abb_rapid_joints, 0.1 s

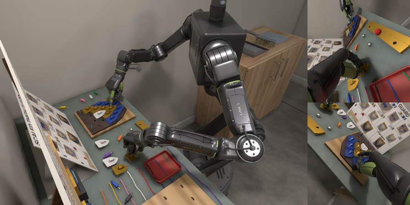R joints 41 20 -49 98 46 -70 -2, 483 0 36, 2 3 -100, 59 81 3, 0, tips 33 78 94, 29 110 121, 5 40 64, -10 37 59, -22 38 55. L joints -21 52 17 118 73 -60 -51, 377 357 27, 26 12 -96, -57 82 -5, 6, tips 15 -35 125, 24 -56 126, 7 -56 126, -10 -43 56, -22 -42 51. Torso joints 406. Base. Camera 293 935 753, 0 -78 -63, -100 2 -2
T_ROB_R: MoveAbsJ [40.8,20.2,-48.7,98.1,46.1,-70.4,-1.7], vmax, fine, tool0;
T_ROB_R: g_MoveTo 0.0;
T_ROB_R: Set_thumb [33.2,77.9,94.0];
T_ROB_R: Set_index [28.8,109.9,121.5];
T_ROB_R: Set_middle [5.4,40.3,63.6];
T_ROB_R: Set_ring [-9.9,37.4,58.9];
T_ROB_R: Set_little [-21.8,37.9,54.7];
T_ROB_L: MoveAbsJ [-20.6,52.1,16.6,117.9,72.7,-59.9,-51.1], vmax, fine, tool0;
T_ROB_L: g_MoveTo 5.7;
T_ROB_L: Set_thumb [15.3,-35.2,124.9];
T_ROB_L: Set_index [24.1,-55.6,125.7];
T_ROB_L: Set_middle [6.5,-56.4,126.0];
T_ROB_L: Set_ring [-10.4,-43.2,55.8];
T_ROB_L: Set_little [-22.0,-41.6,50.7];
Set_torso [405.5];
Set_base [0.0,0.0,0.0];

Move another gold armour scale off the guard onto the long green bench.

T_ROB_R: MoveAbsJ [41.1,19.8,-49.5,97.2,45.9,-71.6,-1.8], vmax, fine, tool0;
T_ROB_R: Set_thumb [33.0,78.1,94.3];
T_ROB_R: Set_index [28.2,101.7,124.3];
T_ROB_R: Set_ring [-10.0,37.4,58.8];
T_ROB_R: Set_little [-21.6,38.0,54.8];
T_ROB_L: MoveAbsJ [-20.5,52.4,16.8,118.1,72.9,-60.3,-50.7], vmax, fine, tool0;
T_ROB_L: g_MoveTo 11.3;
T_ROB_L: Set_thumb [15.3,-31.2,124.9];
T_ROB_L: Set_index [24.1,-59.6,125.7];
T_ROB_L: Set_middle [6.5,-60.4,126.0];
T_ROB_L: Set_ring [-10.8,-42.7,55.5];
T_ROB_L: Set_little [-21.5,-41.6,50.6];
Set_base [0.1,0.0,0.0];
